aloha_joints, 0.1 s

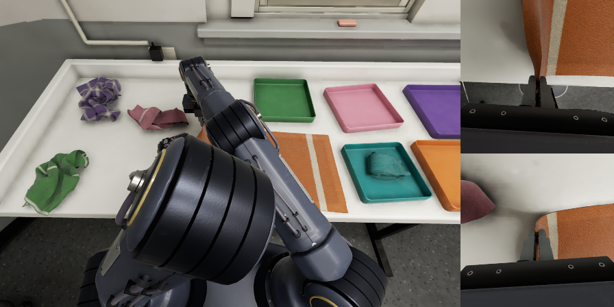R joints -43 80 -41 38 22 78 25, 589 98 70, 0 -3 -100, -4 -100 3, 4. L joints 99 -53 106 131 48 46 -28, 307 105 71, 0 -4 -100, -4 -100 4, 4. Torso joints 529. Base. Head 0 56. Camera 44 1 680, 56 0 -83, 0 -100 0
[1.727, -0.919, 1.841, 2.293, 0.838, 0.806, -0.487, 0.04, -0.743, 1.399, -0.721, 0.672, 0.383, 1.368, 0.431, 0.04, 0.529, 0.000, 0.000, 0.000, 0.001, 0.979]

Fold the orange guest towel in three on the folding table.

[1.660, -0.953, 1.813, 2.264, 0.803, 0.859, -0.407, 0.02, -0.747, 1.344, -0.713, 0.748, 0.392, 1.326, 0.394, 0.02, 0.529, 0.000, 0.000, 0.000, 0.000, 0.979]
